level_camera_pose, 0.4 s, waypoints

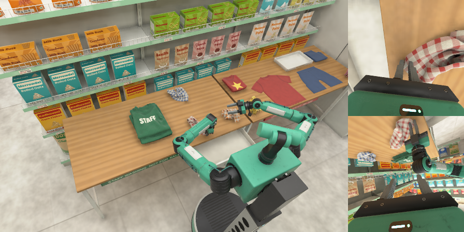R 481 1289 1132, -91 41 6, -7 0 -100, 60. L 342 1545 1075, -1 100 3, -27 -4 96, 13. Base. Camera 2359, 3 77 63, 100 -4 0
R620822533409541506493500400060 L585886519499600503473496596013 B500500500

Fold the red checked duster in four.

L585887520499600503473497596008
